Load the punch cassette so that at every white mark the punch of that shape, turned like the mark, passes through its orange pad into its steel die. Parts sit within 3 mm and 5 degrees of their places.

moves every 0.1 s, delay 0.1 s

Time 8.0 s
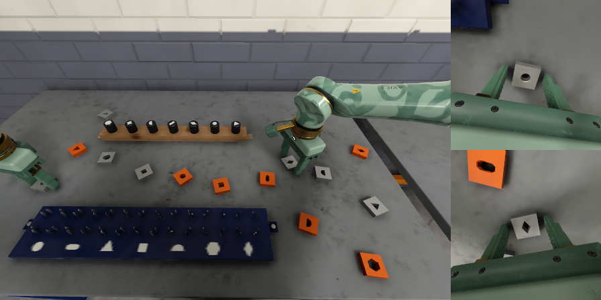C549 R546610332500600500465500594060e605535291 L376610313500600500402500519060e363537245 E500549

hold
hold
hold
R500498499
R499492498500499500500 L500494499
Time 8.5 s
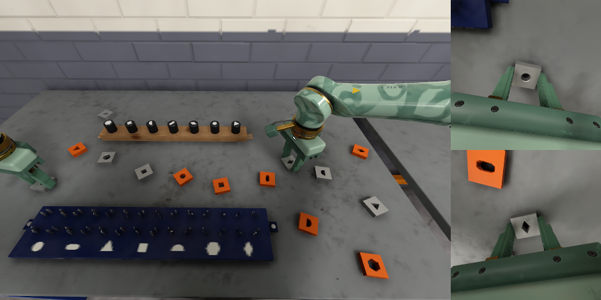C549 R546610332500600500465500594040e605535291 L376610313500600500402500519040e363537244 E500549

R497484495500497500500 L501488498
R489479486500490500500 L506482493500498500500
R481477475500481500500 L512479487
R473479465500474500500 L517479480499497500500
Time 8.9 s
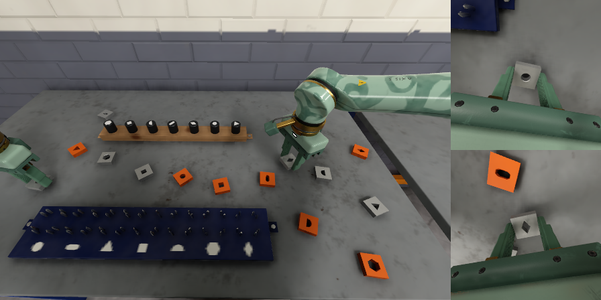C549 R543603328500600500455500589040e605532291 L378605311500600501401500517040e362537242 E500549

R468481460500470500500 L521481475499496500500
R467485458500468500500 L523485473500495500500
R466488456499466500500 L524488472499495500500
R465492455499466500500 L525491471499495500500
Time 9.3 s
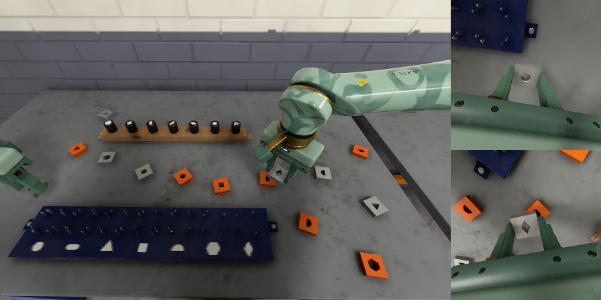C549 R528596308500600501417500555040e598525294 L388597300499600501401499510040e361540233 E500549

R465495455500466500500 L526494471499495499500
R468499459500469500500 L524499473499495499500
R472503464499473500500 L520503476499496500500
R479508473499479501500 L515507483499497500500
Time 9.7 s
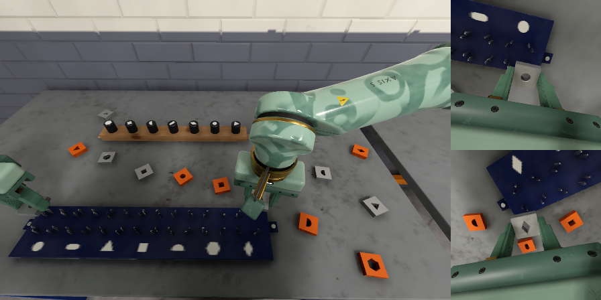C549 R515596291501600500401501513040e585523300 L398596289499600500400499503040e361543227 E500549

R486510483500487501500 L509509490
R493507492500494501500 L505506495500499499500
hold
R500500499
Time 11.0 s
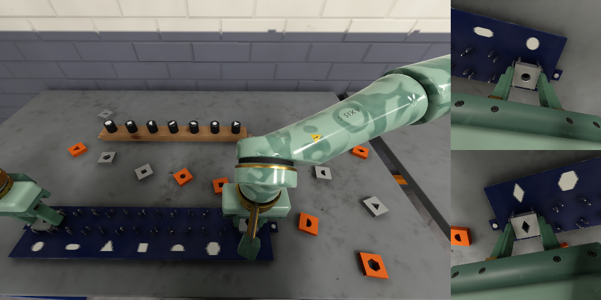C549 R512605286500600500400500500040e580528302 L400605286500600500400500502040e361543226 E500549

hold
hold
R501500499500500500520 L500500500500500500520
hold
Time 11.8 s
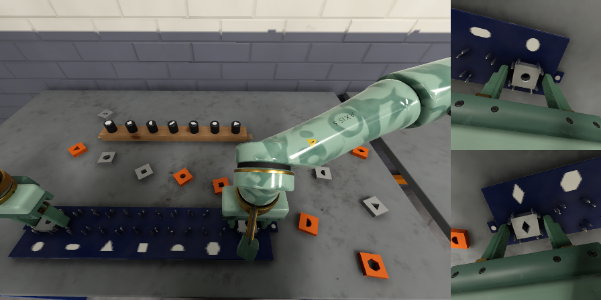C549 R512606286500600500400500500060e579529303 L400606286500600500400500502060e361543226 E500549

R501485500 L502483500e500502500
R506478503 L509476503500503501500
R513474508500501500500 L519474508500507501500
R526478516500502500500 L533479515500512500500
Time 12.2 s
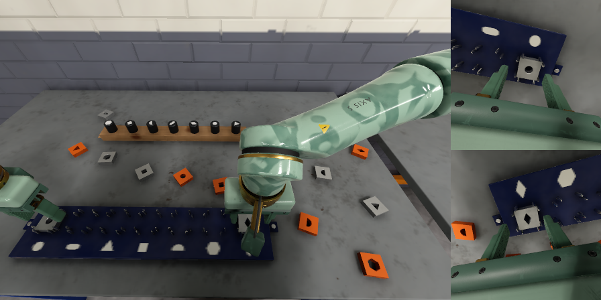C549 R513599287500600500400500501060e582525302 L403598288500600500400500505060e361543228 E500549

R536485523500503500500 L545486520499516500500
R541492526500504499500 L551493522499517500500e513469563
R542496527500504499500 L552496523500518499500e521471562
R542500526500504500500 L551499523501518499500
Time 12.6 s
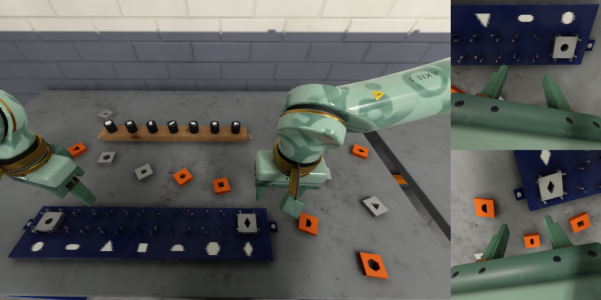C549 R528593297500600500400500506060e597520294 L422593296499600500404499528060e364532249 E500549

R542502526500504500500 L551502523500518499500
R542504527500504499500 L552504523500519499500
R541506527500503499500 L551506523501518499500
R541509526500503499500 L550509523501518499500
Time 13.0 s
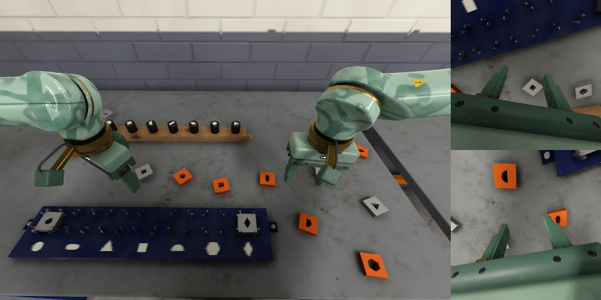C549 R548595310499600500401499511060e614522281 L446595307499600499417499555060e382524279 E500549

R541511525500504499500 L550512523501518499500
R536514523501504499500 L546514521501516499500
R530516520501503499500 L538516517501513499500
R522516514 L527517512501509499500
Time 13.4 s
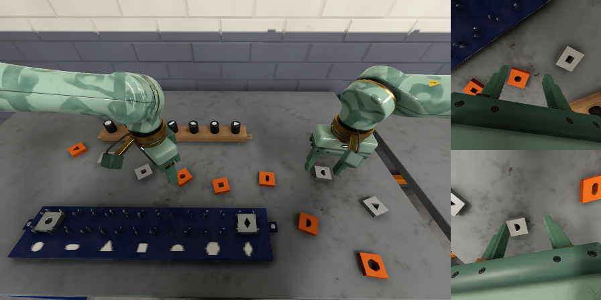C549 R562600319499600500401499516060e619525277 L463600316499600500431499572060e396526291 E500549

R512515507 L516515508501506499500
R505509503 L507509504
R501503500500501500500 L502504501500501499500
L500500500
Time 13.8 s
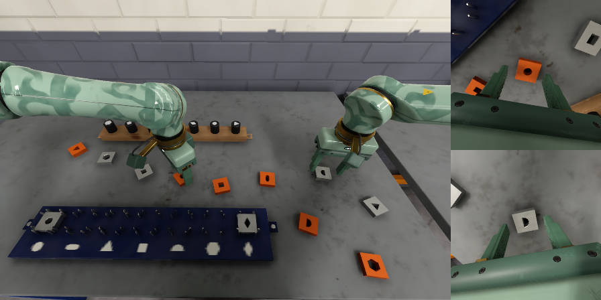C549 R568605322500600500401500517060e620528276 L470605318499600500436500577060e404530297 E500549

hold
R500499500
hold
L499500500
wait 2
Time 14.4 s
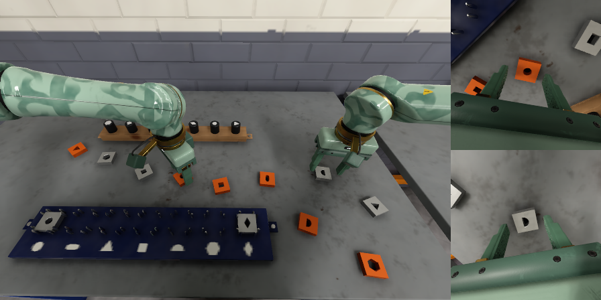C549 R567605322500600500402500518060e620528276 L469605319500600500436500577060e404531297 E500549

hold
R500503500 L499503500
R501506500 L498507501
R501510500500499500500 L499511502500501500500
R500512500 L500513500
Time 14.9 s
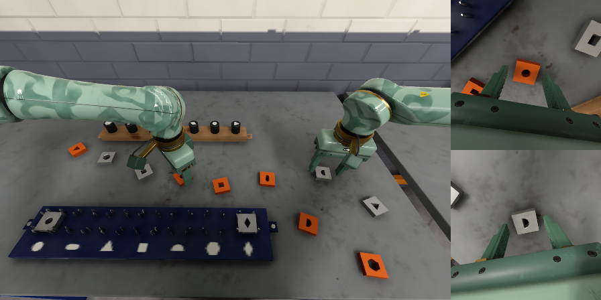C549 R568607323500600500402500517060e620529276 L469607319500600500436500577060e404532297 E500549

R500509499 L500508499
L500502499
hold
hold
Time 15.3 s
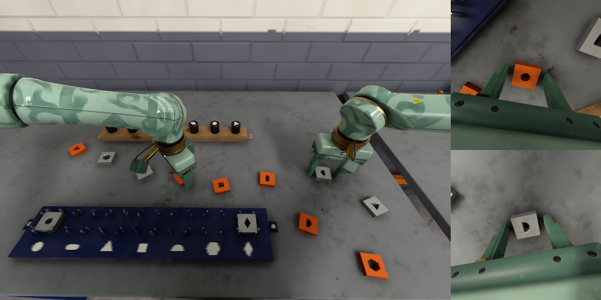C549 R568610322500600500401500517060e620530277 L469610319500600500437500578060e404534297 E500549

R500500500500500500471 L500500500500500500471
hold
hold
hold
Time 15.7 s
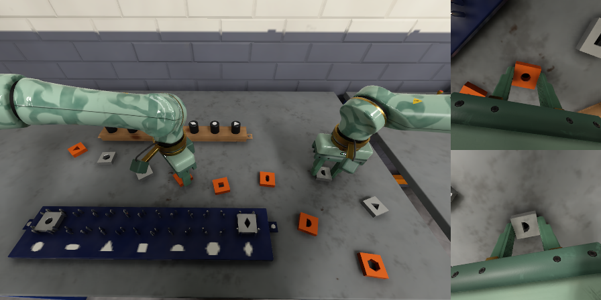C549 R568610323500600500401500517039e620531277 L469610319500600500437500578039e404534297 E500549

R499498499 L500498499
R498492498500501500500 L499494499
R494484497501503500500 L498489499500499500500
R484481494501507500500 L491485495500496500500
R473481490500512500500 L483483491500494500500
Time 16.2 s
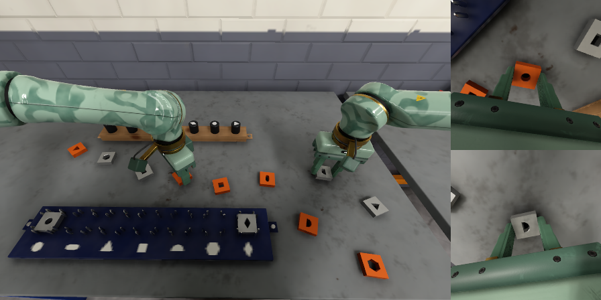C549 R567607322500600500402500519039e620529277 L469608319500600500436500577040e403533297 E500549

R463482486500515500500 L475485488500491500500
R458484484500517500500 L470487486500489500500
R457487482499519500500e478493520 L468488484500489500500
R457489482499519501500e474495521 L467490484499489501500
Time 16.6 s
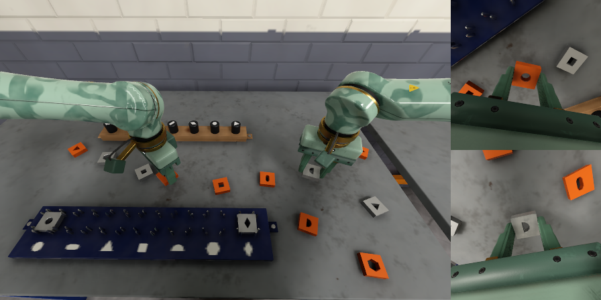C549 R552600317500600501408500539040e614526282 L459602315500600501427500569040e394528290 E500549

R457490484500518501500e475498520 L467491484499488501500
R457492483500518501500e470499521 L467492484500488500500
R457493483500519501500 L466493484500488500500
R457494483500519501500 L466494484499488501500
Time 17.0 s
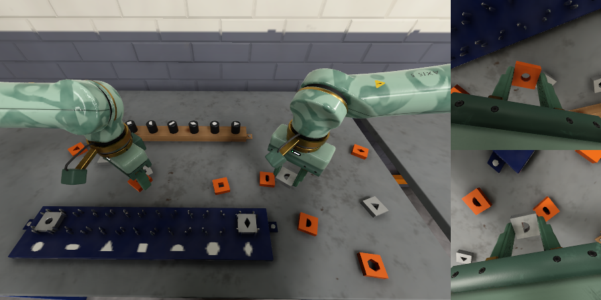C549 R531596308500600500425501566040e599524294 L443597307501600501415500553040e378526275 E500549

R457495483500519501500 L467495484499488501500
R457496483500519501500 L466495484499488501500
R456496484500519500500 L465496483500487500500
R456496484500519500500 L465497483500487500500
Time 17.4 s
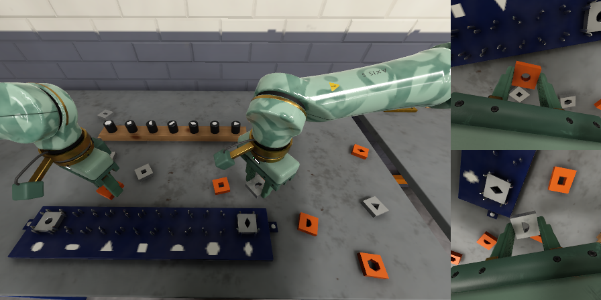C549 R515594302500600500443500582040e587525299 L431595301500600500408500539040e370528263 E500549

R456498483500519501500 L466498484500488501500
R457499483500518501500 L466499484499488501500
R457501483500519501500 L466500483499488501500
R457503483500519501500 L466502484500488501500
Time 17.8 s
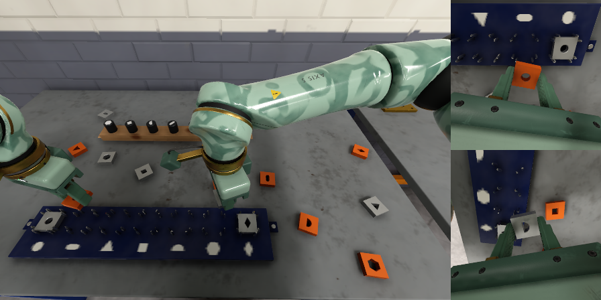C549 R496593295501600500468501595040e568527304 L416594294500600500402500522040e363534245 E500549

R460504484500517501500 L469504485500489501500
R466507486500515501500 L473506487499490500500
R475510491501511501500 L480508491499493500500
R483511494501507500500 L488508494500496501500
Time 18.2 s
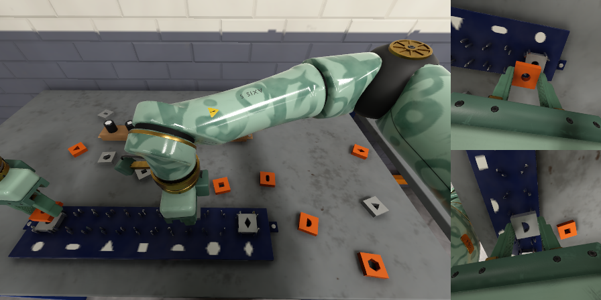C549 R479595288500600500494500600040e550531305 L403596288501600500400501505040e361542229 E500549

R492507497500504500500 L495505497500498501500
hold
hold
hold
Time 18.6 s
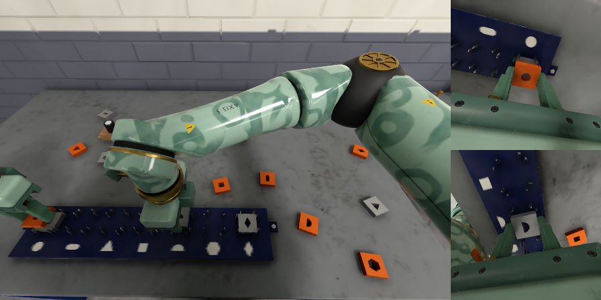C549 R474599286500600500501500600040e545534304 L400599286500600500400500501040e361543226 E500549

hold
hold
R500502499500499500500 L501502501
R500505498 L501505502
R500510498500499500500 L501508501
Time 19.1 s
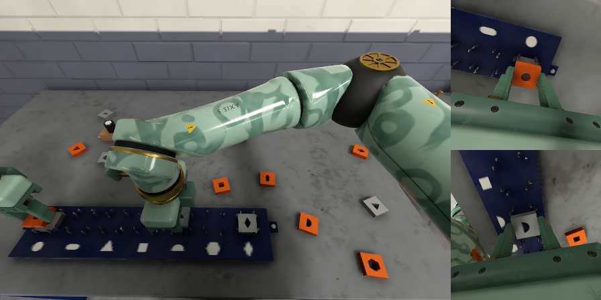C549 R474599286500600500500500600040e545534304 L400599286500600500400500501040e361543226 E500549

R500514499 L501508500
R500514500 L500507499
R500511499 L500505499
R500506499 L500503500
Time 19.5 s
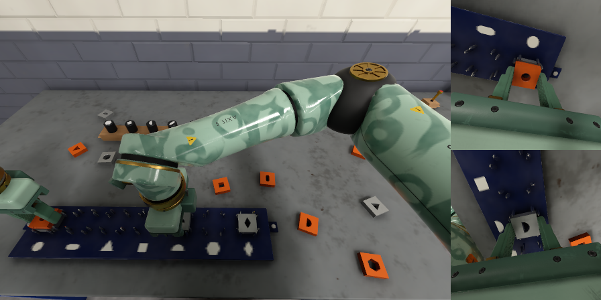C549 R474605286500600500499500600040e544538304 L400602287500600500400500501040e361543227 E500549

hold
hold
R500500500500500500520 L500500500501500500513
hold
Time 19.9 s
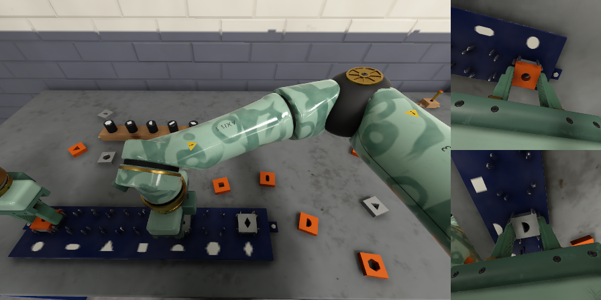C549 R474606286500600500499500600040e544538304 L400603287500600500400500501040e361543227 E500549

L500500500500500500500
hold
R501498499 L500498499
R501492499 L500493499
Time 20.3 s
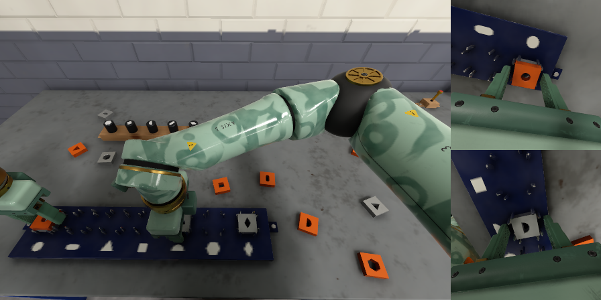C549 R474606286500600500499500600060e544539304 L400603287500600500400500502053e361543227 E500549

R502484500 L502487500
R508477504500501500500 L508482505
R518474508500502500500 L515481511500499500500
R532479513500504500500e536490504 L524483519500498500500
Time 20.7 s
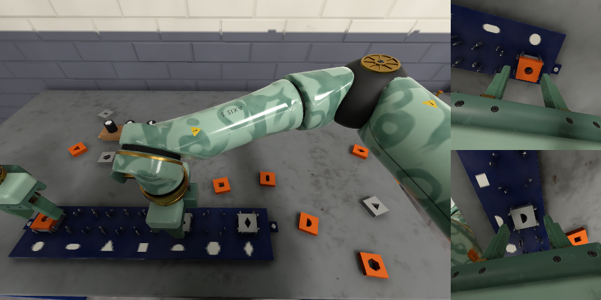C549 R478597287500600500501500600060e549533305 L404597289500600500400500501053e361541231 E500549

R542486517500506500500 L529487524500497500500
R547491520500506500500 L533490526500497500500
R549493521500506500500 L534492526500497500500
R550495521500506499500 L534493527500497500500
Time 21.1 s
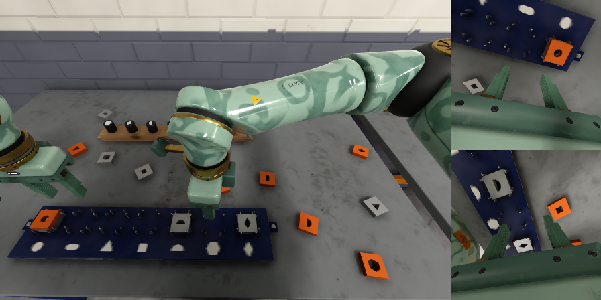C549 R494593294499600500508500600060e564531305 L415592299500600500400500497053e363535245 E500549

R549496520500507499500 L533494527
R550498520500507499500 L533495527500498499500
R550499521500506499500 L534495527501497499500
R549499521500506499500 L534495527501497499500
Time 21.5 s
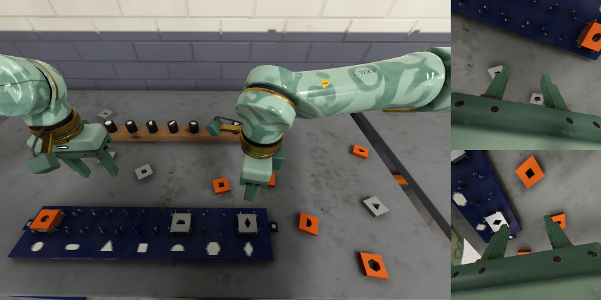C549 R516592304500600500518500598060e586529300 L429590310500600499400500493053e371527265 E500549

R549500521500506499500 L533496526501497500500
R549501521500507499500 L533497527500497500500
R549501521500507500500 L534497527500497499500e535478530
R549502521500506500500 L534498527501497499500
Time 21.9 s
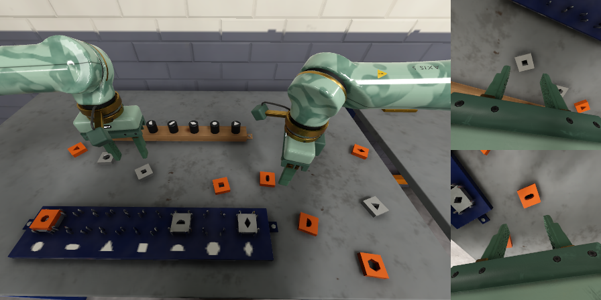C549 R539592314499600500529500596060e608529288 L445589324500600499401500488053e388521283 E500549

R549502520500506499500 L533497527502497500500
R549504520500507499500 L533499527501497500500
R548504521500507499500 L532499528
R549504521500507499500 L533500528500498499500
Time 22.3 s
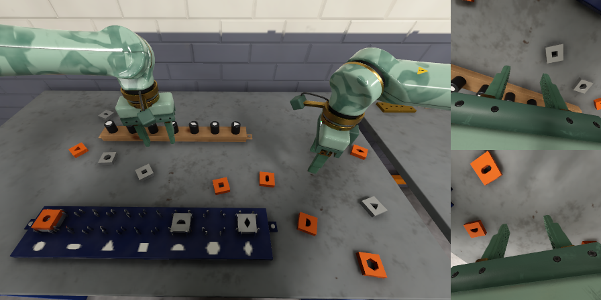C549 R560594324499600500538501593060e618530279 L460589336499600499401499484053e403519294 E500549

R548504520500506499500 L533500527501497499500
R548506520500506499500 L533501527501497499500
R548507520501506500500 L532501527501497500500
R547509520501506500500 L532503527501497500500
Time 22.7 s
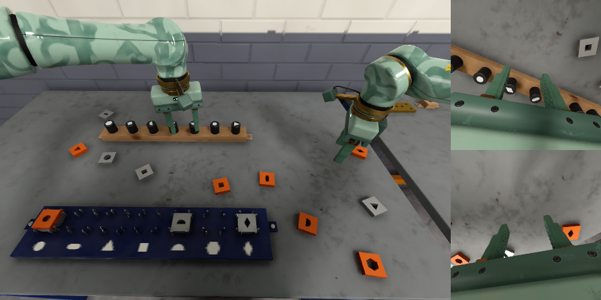C549 R578596332500600499545501589060e622531275 L472589346500600499402500480053e416520300 E500549

R547511520500507499500 L532504528501497500500
R543512518500506499500 L530505526
R536513516500505499500 L525507522501498499500
R526513511 L518508516
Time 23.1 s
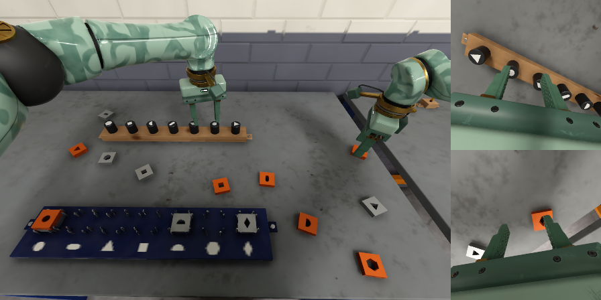C549 R598601340499600499553501585060e624534272 L486591357500600499403499477053e436526304 E500549

R516512507501502499500 L511508511501499500500
R506507504 L504505505
R501502501 L500502502
L499500500501500500500
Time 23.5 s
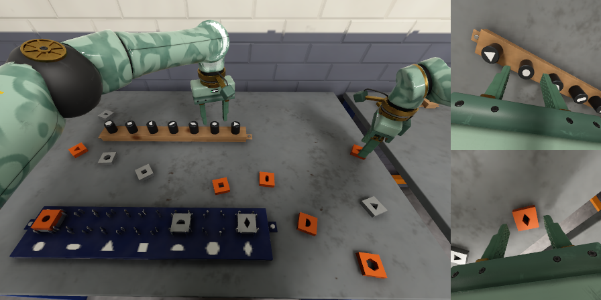C549 R604606343500600500555500583060e623536274 L490594361500600499403500475053e446531305 E500549

hold
hold
hold
L499499500
hold
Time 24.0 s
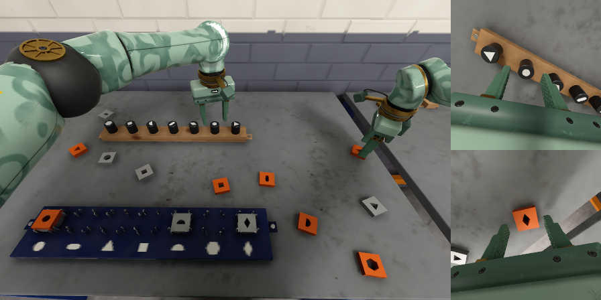C549 R604606343500600500555500583060e623536274 L490594361500600500403500475053e445531305 E500549

R499499500
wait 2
R500499499
hold
R500501500 L500501500
R499504501 L499505500
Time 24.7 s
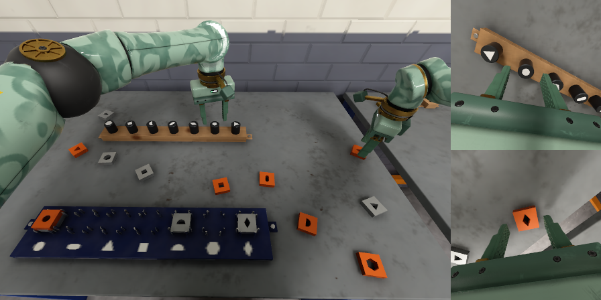C549 R604606343500600500555500583060e623536274 L490594361500600500403500475053e446531305 E500549

R499507501 L499510500
R500508500 L499515500
R500508499500499500500 L500517500
R500507499 L500515500
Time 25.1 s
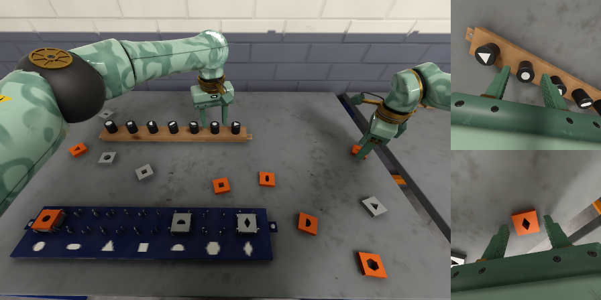C549 R604609344500600500555500583060e623538274 L490599362500600500403500475053e446533305 E500549

R500504500 L500509500
R499501500
L500500499
hold
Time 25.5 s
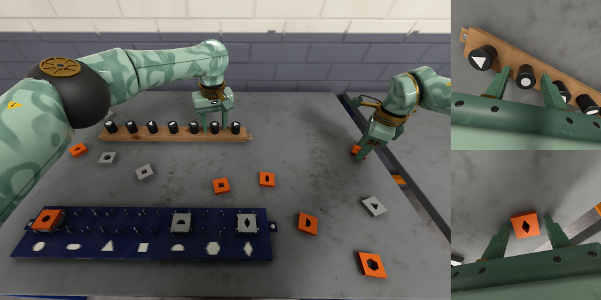C549 R604610344500600500555500584060e622538275 L490603362500600500403500475053e446536305 E500549

hold
R500500499500500500471 L500499500500500500469
hold
hold
hold
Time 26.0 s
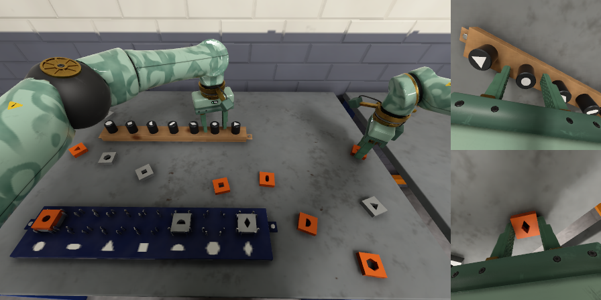C549 R603611344500600500555500584039e622539275 L490603362500600500403500475053e446536305 E500549

hold
hold
hold
R500499500
R499495499 L500495499500500500492
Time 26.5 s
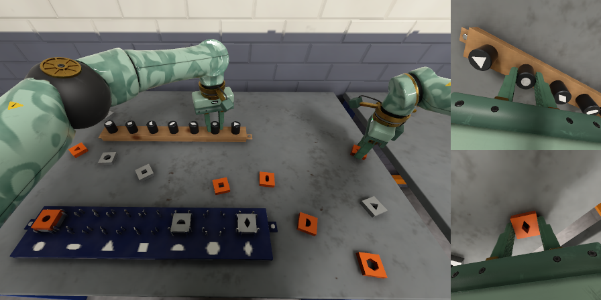C549 R604611344500600500555500584039e622539275 L490603362500600500403500475029e446536305 E500549

R498489499500501500500 L500487499
R493484495500503500500 L498476498
R483482488500505500500 L495467495
R473483482500508500500 L486464488e474471497
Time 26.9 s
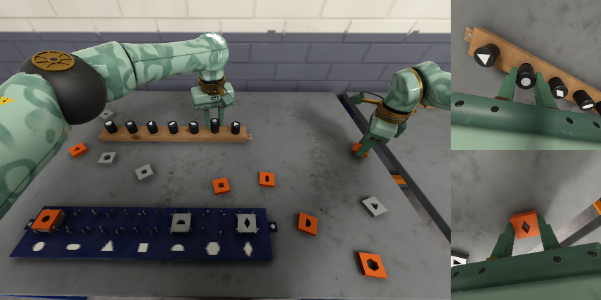C549 R601606342500600500557500582039e623536273 L489596361500600500403500475029e444531305 E500549

R466485479500511501500 L473467478e457466494
R461486476500512501500 L463472470
R460487475500512500500 L459477466
R460489474500512500500 L458483464
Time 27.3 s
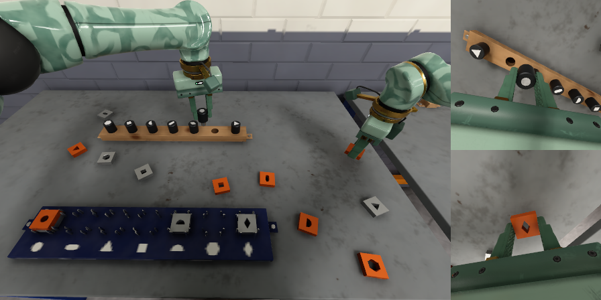C549 R589600334500600500568500574039e625534270 L480584353500600501403500475029e429519302 E500549

R460491475500512501500 L458487465
R459493475500512501500e495497507 L457489465
R460494475499512501500e492495510 L456491464
R460493475499512500500e490497513 L456494463
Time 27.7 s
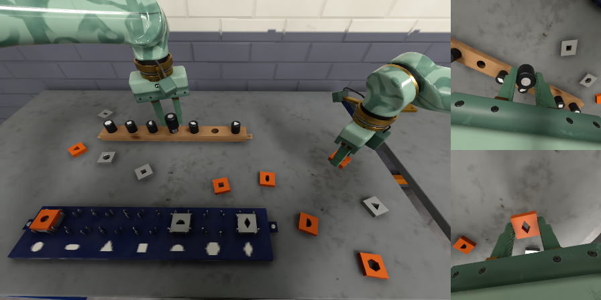C549 R572596323500600501580499560039e624533272 L462578338500600501403500475029e406513293 E500549

R459494474500513500500e489501515 L456495463
R459496475500513501500e485501518 L456498464
R459496475500512501500 L456499464
R460497475500512501500 L457500464
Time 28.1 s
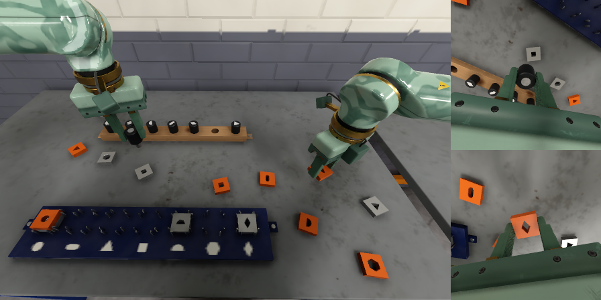C549 R552593311500600500591499542039e617532280 L442576321501600500403501475029e382513275 E500549

R460498474500512501500 L456501463
R460499475499512501500 L456504463
R460499476499512501500 L457507464
R459501475500513501500 L457509465
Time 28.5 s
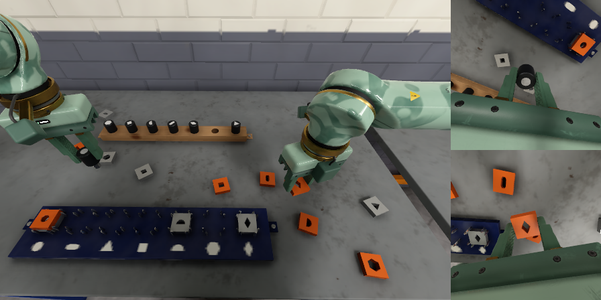C549 R535593300500600500597500525039e606535291 L423577306501600500403501475029e368522255 E500549

R460502475500513500500 L458512465
R462504476500512501500 L461516467
R465507478499511501500 L465520471
R472509483499508501500 L474521478500500501500
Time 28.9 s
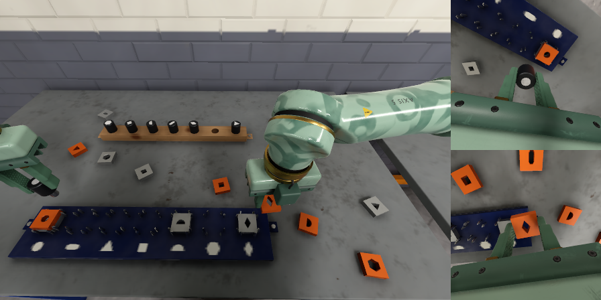C549 R520594291500600500600500509039e593537298 L408582293501600500403501475029e362535238 E500549

R482510488500505500500 L485520486
R491508493500503500500 L493515493
R497504497
L500500499
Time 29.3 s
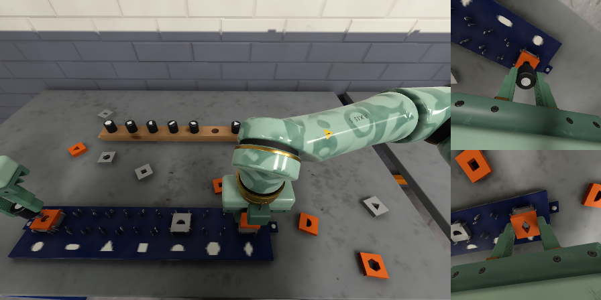C549 R511598285501600500600499500039e583542302 L401591287500600500403500475029e361544227 E500549

L500499499
hold
hold
hold
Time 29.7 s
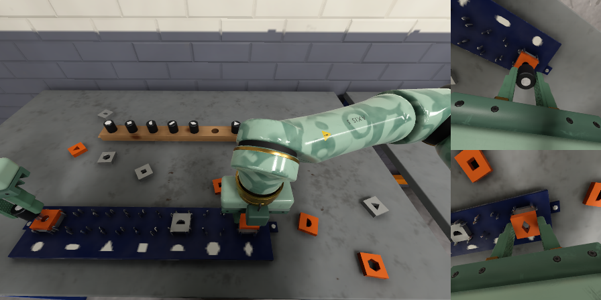C549 R511598285500600500600500500039e583542302 L400591286500600500403500475029e361544226 E500549

R501500500
hold
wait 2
R500503499 L501500500
R500505499 L501503501
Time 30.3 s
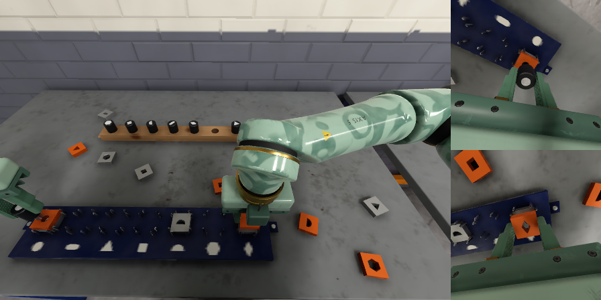C549 R511598286500600500600500500039e583543302 L400591286500600500403500475029e361544227 E500549

R500506499 L501507500
R500506499 L500509500
R500506499 L500511499
R500505500 L500511499
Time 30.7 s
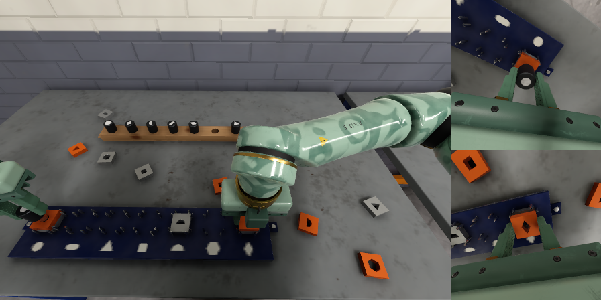C549 R511601285500600500600500500039e583544302 L401594287500600500403500475029e361544227 E500549

R500504500 L500509500
R500503499 L500507500
hold
hold
